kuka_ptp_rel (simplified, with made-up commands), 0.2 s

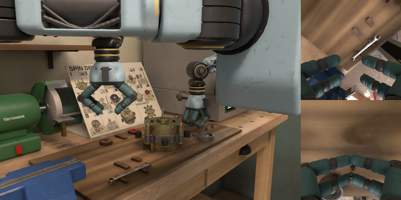R joints 88 65 -111 117 -101 70 -37, 401 -262 29, 0 0 -100, 1 -100 0, 0, tips 19 -6 109, 19 7 109, -19 8 109, -19 -8 109. L joints 91 56 -89 127 -88 91 -64, 376 168 162, 0 0 -100, -71 -70 0, 29, tips 18 23 109, 19 -23 109, -19 -23 109, -19 23 109. Torso joints 764. Base. Camera -135 573 318, 67 -72 -18, -74 -68 0

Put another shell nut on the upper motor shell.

R: PTP_REL {A1 2.37, A2 -2.42, A3 1.56, A4 3.38, A5 1.93, A6 3.17, A7 5.08}
R: GRIP(0.1)
L: PTP_REL {A1 -0.26, A2 0.02, A3 -0.23, A4 0.00, A5 -0.38, A6 -0.28, A7 -0.03}
L: GRIP(29.4)
SET_torso({t1 2.5})
